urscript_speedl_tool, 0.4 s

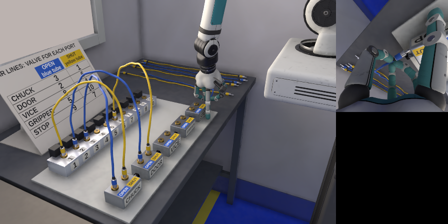R 167 538 1104, 13 96 25, -88 0 48, 4, tips 0 -9 134, 101 -33 139, 6 8 133, -6 9 134, -94 -30 143. Base. Camera 1442, 0 47 88, 100 1 0

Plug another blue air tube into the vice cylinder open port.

speedl(in_tool([0.003, 0.005, -0.031, -0.01, 0.14, 0.01]), a=5)
rq_move(255)
set_thumb([0.000, 0.000, 0.000])
set_index([-0.014, 0.007, 0.010])
set_middle([0.000, 0.000, 0.000])
set_ring([0.000, 0.000, 0.000])
set_little([0.003, 0.000, 0.000])
set_base([0.000, 0.000, 0.000])
